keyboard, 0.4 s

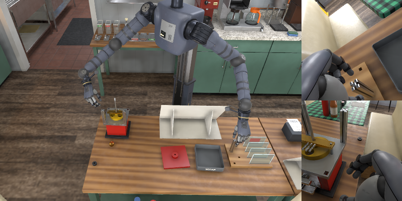R -344 1048 1198, 52 85 -6, -9 -2 -100, 41, tips 15 19 124, 24 75 125, 6 75 125, -10 40 66, -21 39 60. L 523 1088 906, -11 99 0, 1 0 100, 27, tips 15 -18 125, 15 -76 126, 6 -44 74, -10 -40 66, -21 -39 60. Base. Camera 2000, 1 65 76, 100 -1 0

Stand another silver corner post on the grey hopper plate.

L> d1 f13 w2 x1
